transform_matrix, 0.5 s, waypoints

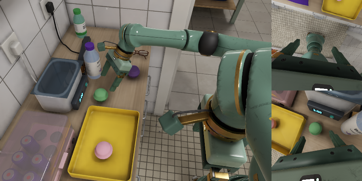R 685 -301 942, 40 28 -87, 57 -82 0, 81. L 409 51 1154, 0 0 -100, 0 -100 0, 110. Camera 528 218 1527, 6 -64 -77, -99 -12 3
right matrix: 0.715 0.571 0.405 0.685 0.495 -0.821 0.283 -0.301 0.494 -0.002 -0.869 0.942; gripper: 0.081
left matrix: 1.000 0.000 -0.001 0.409 0.000 -1.000 0.000 0.051 -0.001 0.000 -1.000 1.154; gripper: 0.110

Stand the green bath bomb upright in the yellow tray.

right matrix: 0.715 0.570 0.404 0.713 0.495 -0.821 0.283 -0.271 0.494 -0.002 -0.870 0.875
